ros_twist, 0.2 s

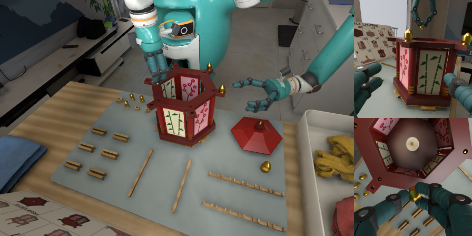R 410 43 1037, 1 2 -100, 70 71 2, 6, tips 0 -13 145, 12 11 146, -12 10 146. L 301 296 934, 50 -86 0, -86 -50 0, 89, tips 0 54 145, 12 -53 146, -12 -53 147. Base. Camera 796 265 1340, -62 -27 -74, -33 94 -7

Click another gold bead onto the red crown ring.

right_twist: {linear: {x: 0.091, y: 0.209, z: -0.003}, angular: {x: 0.05, y: -0.03, z: -0.01}}
right_gripper: {position: 0.000}
right_thumb: {thumb_x: 0.000, thumb_y: 0.006, thumb_z: -0.003}
right_index: {index_x: 0.000, index_y: -0.005, index_z: -0.003}
right_middle: {middle_x: 0.000, middle_y: -0.005, middle_z: -0.003}
left_twist: {linear: {x: 0.000, y: 0.000, z: 0.000}, angular: {x: 0.00, y: 0.00, z: 0.00}}
left_gripper: {position: 0.090}
left_thumb: {thumb_x: 0.000, thumb_y: 0.000, thumb_z: 0.000}
left_index: {index_x: 0.000, index_y: 0.000, index_z: 0.000}
left_middle: {middle_x: 0.000, middle_y: 0.000, middle_z: 0.000}
cmd_vel: {linear: {x: 0.000, y: 0.000}, angular: {z: 0.00}}
